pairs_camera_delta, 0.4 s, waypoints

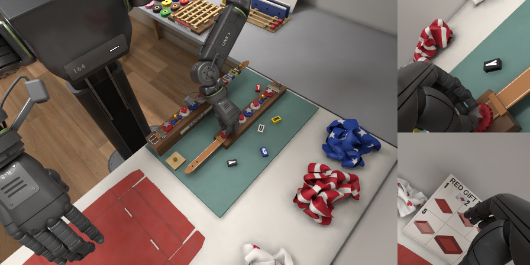R -168 112 333, 9 55 83, 67 59 -46, 81, tips 13 -10 103, 18 89 104, 3 89 105, -11 90 102, -24 88 86. L 90 -10 783, 9 55 83, -69 -56 45, 7, tips 12 -28 104, 20 -47 106, 5 -48 105, -8 -34 53, -18 -33 48. Base. Camera 723, -9 -55 -83

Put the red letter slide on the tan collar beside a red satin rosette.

R: position x=+0 y=+0 z=+0 rotation rx=-0.1 ry=+0.0 rz=+0.0 | L: position x=+23 y=-48 z=-1 rotation rx=+1.3 ry=+7.0 rz=+10.5 grip=+18 thumb thumb_x=+0 thumb_y=+7 thumb_z=+0 index index_x=+0 index_y=-11 index_z=+0 middle middle_x=+0 middle_y=-9 middle_z=+0 ring ring_x=+0 ring_y=+0 ring_z=+0 | base forward=+0 left=+0 turn_left=+0.0
